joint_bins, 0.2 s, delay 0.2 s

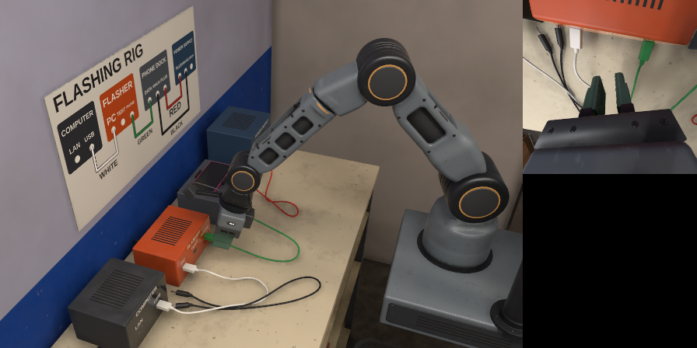R joints -16 34 104 5 25 -7, 548 149 90, 27 11 -96, 33 -94 -2, 18. Torso joints 497. Base. Camera 161 939 871, 29 -77 -57, -94 -35 0

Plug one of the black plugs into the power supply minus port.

112 139 112 117 126 145 50 128 128 128 128
